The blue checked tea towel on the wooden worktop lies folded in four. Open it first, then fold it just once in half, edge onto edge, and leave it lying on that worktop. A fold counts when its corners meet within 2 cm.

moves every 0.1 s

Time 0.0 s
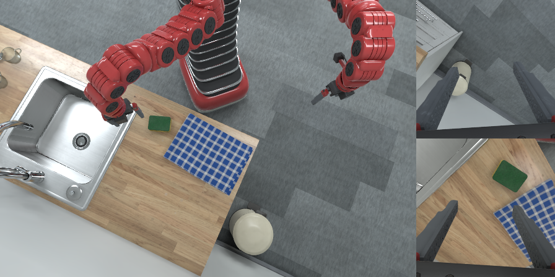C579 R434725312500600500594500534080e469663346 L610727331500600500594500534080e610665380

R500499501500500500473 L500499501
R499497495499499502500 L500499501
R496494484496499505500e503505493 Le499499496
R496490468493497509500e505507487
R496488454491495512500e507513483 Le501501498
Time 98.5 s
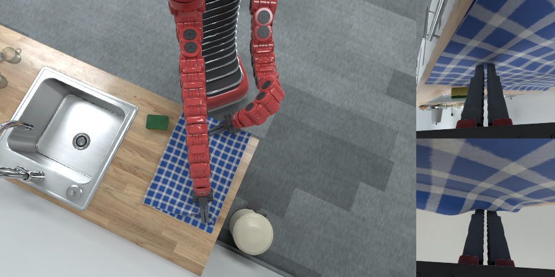C579 R499782217506553415600500507004e492735324 L506782312429569485521500402004e566758364

R501499512 L501501512
R501500513 L500501513
R502499513 L500501513
R502499512 L500501513
R501499511 L501501512
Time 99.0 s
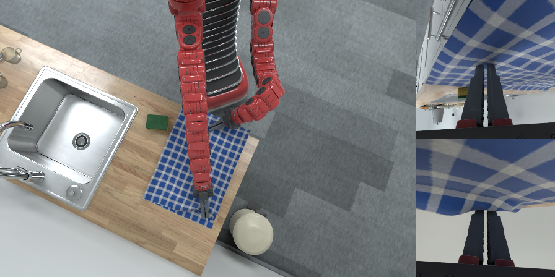C579 R500782222506553415600500507004e492724326 L506782317429569484521499402004e567761366

R500496508e495496503 L501501511
R500497507e490504506 L501501509
R500500505e489512506
R502502503e493514503 L500501504
R502501497
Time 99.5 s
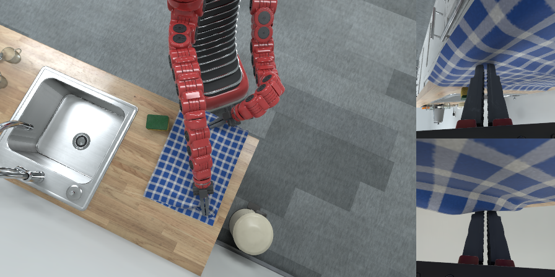C579 R500781224506553415600500507004e490723327 L506782319429569484521500402004e567763368

R500500493 L501501502
R499499490
R498499489
R499498490e496534496 Le500500499
R498498491e501531495 Le500500499
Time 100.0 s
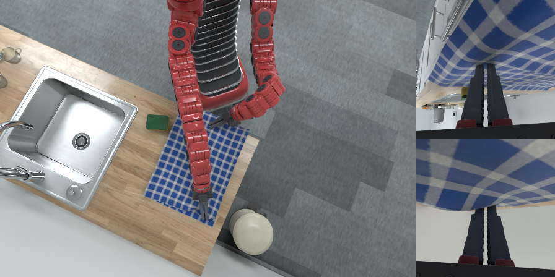C579 R499781220506553416600500507004e487733326 L506782319429569485521500402004e567763368

R499499492e509526496
R499500494e515517495
Re514510497
hold
hold
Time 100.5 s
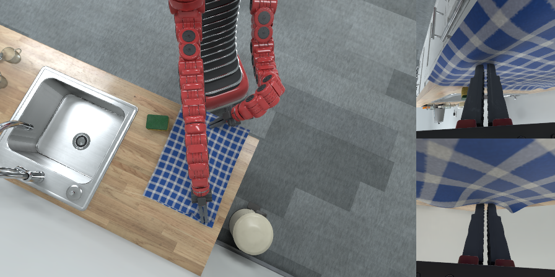C579 R498781217507553416600499508004e490739325 L506782320429569485521500402004e567763368

R499499503
L500501501
R500499503
hold
hold
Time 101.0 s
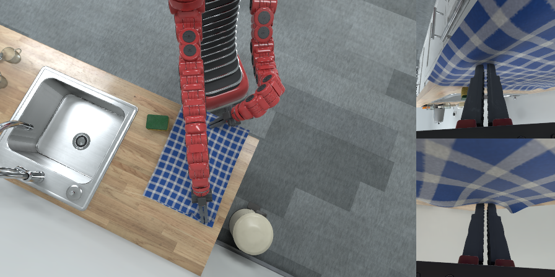C579 R498781217507553415600500508004e491741325 L506782319429569485521500402004e567763368

hold
R500499503
hold
R500496503e502501499 L500499501
R500490503e501506501 L501496501
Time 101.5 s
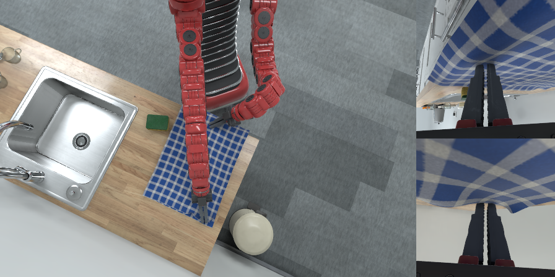C579 R498781217506553415600500507004e491739325 L506782319429569485521500402004e567763368

R497484506500501500500e502516504 L504490501500499501500
R492479510500502500500e500516506 L508484501499497503500
R485477516501504500500e499513508 L515479501498494506500
R478480520502506500500e495512508 L522478502497492508500
R475485522502508500500e495514509 L528478501496491509500e533508513
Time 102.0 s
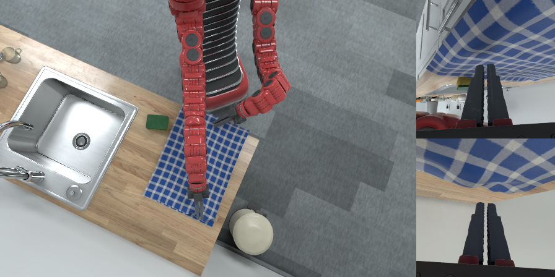C579 R493774222502555416600499503004e490748328 L511775320426564478528499404004e572763369

R470491523502509500500 L531478501496491510500e536507514
R469495523502508500500 L532479502496492510500
R468501524502507500500 L532484504497492509500
R469503522502506500500 L532487505498493508500
R471506521502506500500 L530487505498493508500
